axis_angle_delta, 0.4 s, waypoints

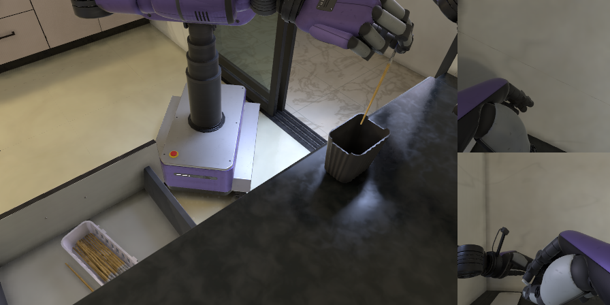R 614 610 524, -12 82 -57, 71 47 53, 2, tips 27 67 218, 41 96 219, 11 94 220, -17 75 98, -39 73 89. L 800 835 470, 85 -25 -46, -32 -95 -7, 168, tips 26 19 216, 37 -182 218, 7 -183 219, -22 -184 213, -49 -181 180. Camera 1429 314 970, -67 -9 -74, -13 99 0

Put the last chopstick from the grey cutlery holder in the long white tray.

right position: 1.0 -1.1 0.2; rotation: -0.56 0.10 -0.83 2.5; gripper: 0.0; thumb: 0.1 1.2 -0.4; index: -0.1 -0.4 -0.1; middle: -0.1 -0.7 -0.3; ring: 0.0 0.0 -0.1; little: 0.1 -0.1 0.0
left position: 0.0 0.0 0.1; rotation: 0.85 -0.52 0.13 0.2; thumb: 0.0 0.0 0.0; index: 0.0 0.0 0.0; middle: 0.0 0.0 0.0; little: 0.0 0.0 0.0
